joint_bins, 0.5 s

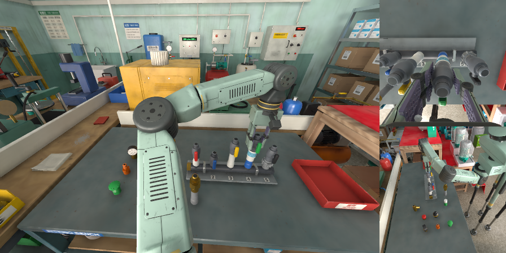R joints -21 115 77 91 65 101 108, 662 -244 176, 0 0 -100, -5 -100 0, 33. Torso joints 614. Base. Camera 246 1 514, 84 1 -54, 2 -100 0

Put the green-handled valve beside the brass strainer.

129 129 128 127 128 129 128 48 128 128 128 128
